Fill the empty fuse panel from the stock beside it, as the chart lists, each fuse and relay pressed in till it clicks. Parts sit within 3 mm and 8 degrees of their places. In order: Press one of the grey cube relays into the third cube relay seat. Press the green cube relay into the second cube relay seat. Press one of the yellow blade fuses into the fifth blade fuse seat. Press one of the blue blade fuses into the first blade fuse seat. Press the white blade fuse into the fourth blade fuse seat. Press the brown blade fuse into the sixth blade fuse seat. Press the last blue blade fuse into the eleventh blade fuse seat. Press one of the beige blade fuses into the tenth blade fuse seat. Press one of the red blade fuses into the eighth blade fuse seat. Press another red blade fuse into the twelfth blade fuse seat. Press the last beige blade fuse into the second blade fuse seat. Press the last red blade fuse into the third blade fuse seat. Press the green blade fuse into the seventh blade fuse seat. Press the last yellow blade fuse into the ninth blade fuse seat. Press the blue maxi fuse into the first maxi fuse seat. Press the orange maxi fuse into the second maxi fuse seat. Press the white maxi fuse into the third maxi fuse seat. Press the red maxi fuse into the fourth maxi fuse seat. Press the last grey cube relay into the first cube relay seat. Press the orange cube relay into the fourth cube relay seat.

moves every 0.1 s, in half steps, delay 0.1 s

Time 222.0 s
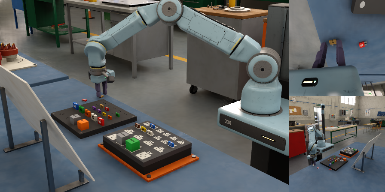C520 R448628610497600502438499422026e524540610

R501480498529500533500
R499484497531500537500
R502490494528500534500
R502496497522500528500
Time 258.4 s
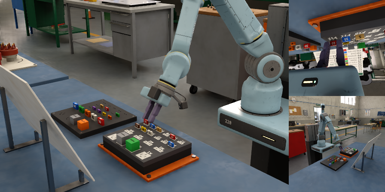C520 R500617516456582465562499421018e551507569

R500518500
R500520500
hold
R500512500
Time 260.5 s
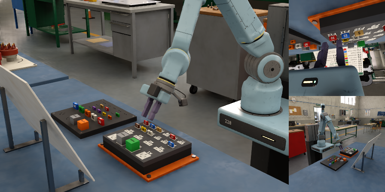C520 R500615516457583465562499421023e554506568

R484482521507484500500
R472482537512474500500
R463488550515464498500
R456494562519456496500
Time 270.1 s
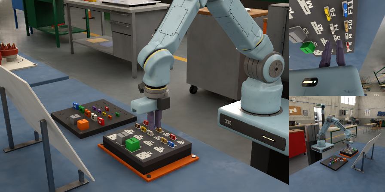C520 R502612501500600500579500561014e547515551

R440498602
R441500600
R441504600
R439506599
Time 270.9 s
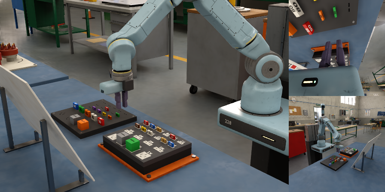C520 R475614544500600499579500561014e536519575

R443518594
R450520582
R461522565
R475522543
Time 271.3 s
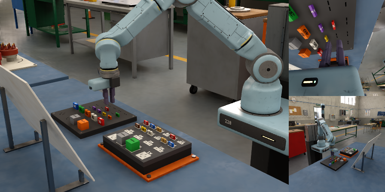C520 R463619563501600499579500561014e530525584

R487520525
R495518508
R499520502
R500520500
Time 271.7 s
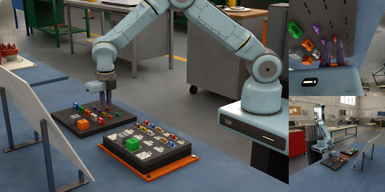C520 R462623565500600499579500561014e528528585

R500518500
R499514497
R498508496
R497504498
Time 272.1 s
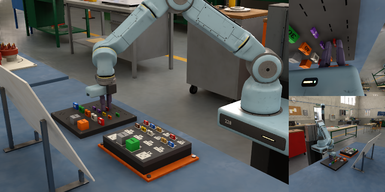C520 R462626565500600499579500561014e526530585

hold
hold
hold
R500500500500500500486
hold
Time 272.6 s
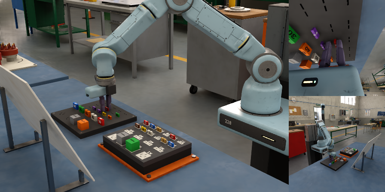C520 R461626565500600499579500561012e526530585

hold
hold
hold
hold
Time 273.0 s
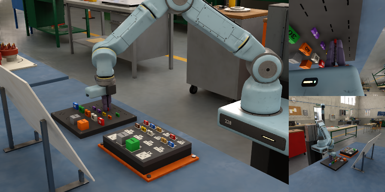C520 R461626565500600499579500561004e526530585

R500496500
R500486500
R504472493
R513460480
R525452457
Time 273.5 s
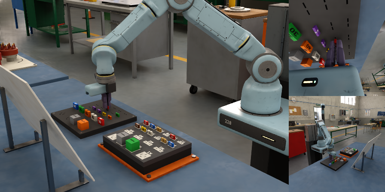C520 R463620563500600499579500561004e529527584

R541452431
R553458410
R558466402
R557476403
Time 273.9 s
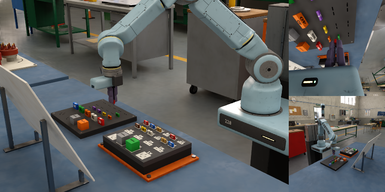C520 R472612548500600499579500561004e537518575

R558480402
R558486402
R559488400
R559494400
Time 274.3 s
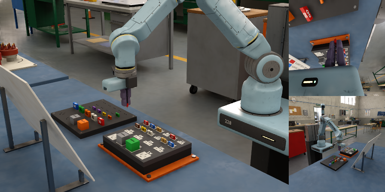C520 R485608527500600500579500561004e543514565

R559498400
R558506402
R554512408
R546518420
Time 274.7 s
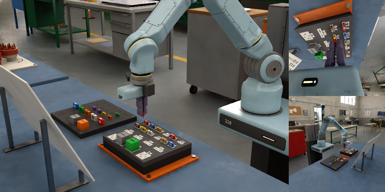C520 R500609503501600500579500561004e547515554

R538526437
R523528460
R513524480
R505516492
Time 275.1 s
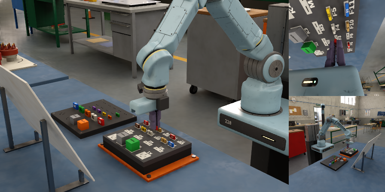C520 R506614494501600500579500561004e547518547

hold
R500504500
hold
hold
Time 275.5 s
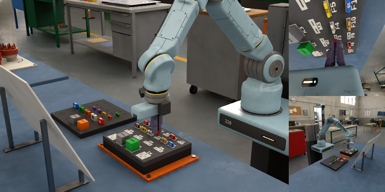C520 R506615493501600500579500561004e547518546

hold
R500504500
R500508500
R501508498
R501508498
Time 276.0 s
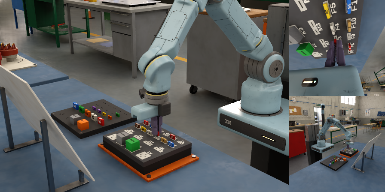C520 R506617493501600500579500561004e546519546

R500510500
R499514502
R499518502
R500522500
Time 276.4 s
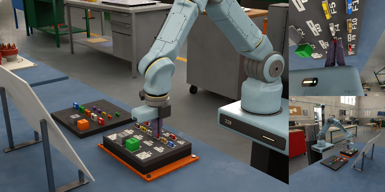C520 R506618493500600499579500561004e546519546

R500520500
hold
R500506500
R500500500
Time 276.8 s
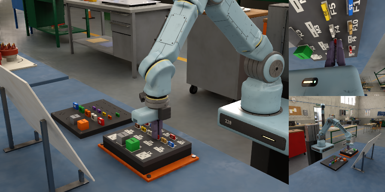C520 R506619493500600500579500561004e546520545

R500498500
hold
hold
R500498500500500500510
R500498500500500500508
